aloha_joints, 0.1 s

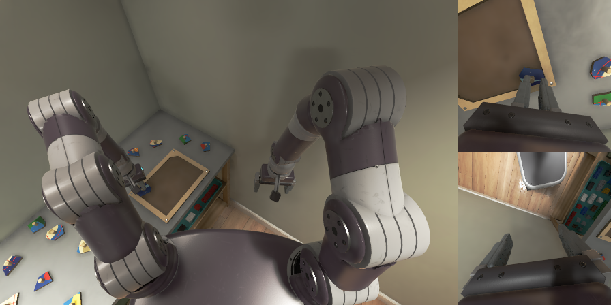R joints -14 15 28 123 0 14 14, 328 -123 922, 0 0 -100, 0 100 0, 94. L joints 35 41 30 98 2 11 -6, 351 388 811, 0 -1 -100, -50 86 -1, 21. Torso joints 732. Base. Camera 14 6 1596, 56 3 -83, 6 -100 0
[0.605, 0.716, 0.520, 1.712, 0.031, 0.196, -0.108, 0.22, -0.240, 0.269, 0.484, 2.148, -0.001, 0.242, 0.241, 1.00, 0.732, 0.000, 0.000, 0.000]

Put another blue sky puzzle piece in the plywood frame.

[0.691, 0.631, 0.563, 1.814, 0.045, 0.140, -0.163, 0.24, -0.241, 0.268, 0.484, 2.149, -0.002, 0.241, 0.242, 1.00, 0.732, 0.000, 0.000, 0.000]
